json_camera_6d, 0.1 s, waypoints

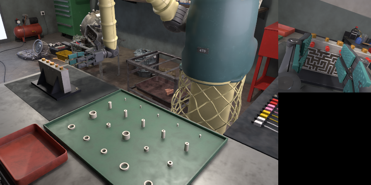R -314 -156 1119, -68 35 -65, -73 -33 59, 60. Camera 522, 0 -88 -48
{"arm": {"position": [-0.314, -0.156, 1.119], "rotation": [0.004, -0.877, -0.480, -0.734, -0.329, 0.594], "gripper": 0.060}}

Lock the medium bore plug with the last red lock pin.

{"done": true}
